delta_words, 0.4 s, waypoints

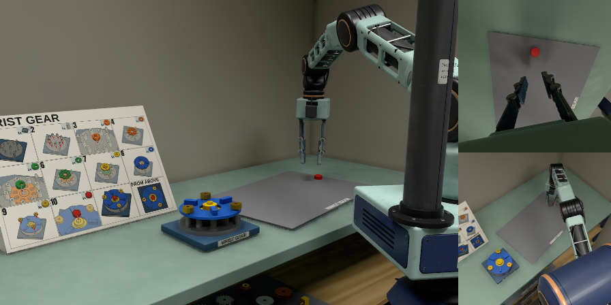R 257 296 1425, 0 100 -1, 95 0 -31, 38. Base. Camera 386, 0 19 98, 100 0 0

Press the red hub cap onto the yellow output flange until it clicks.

R right 26 down 21 away 46 tipaway 1 ccw 7 B499500500
